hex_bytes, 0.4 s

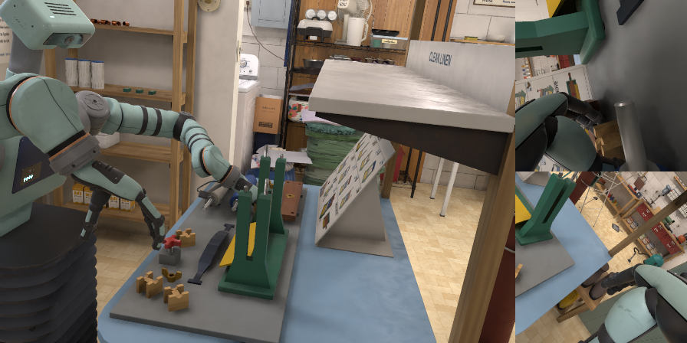R -166 290 561, 0 100 0, 100 0 1, 81, tips 13 -10 103, 18 89 104, 3 90 105. L 50 471 1155, 49 68 55, -75 0 66, 40, tips 13 -13 105, 18 -66 106, 4 -66 106. Base. Camera 504, 2 30 95, 100 -8 0

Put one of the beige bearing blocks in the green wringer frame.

800800800800800800000800800800800800800800800800800800800800800800A887FF7B67FD801853800800860800800800800
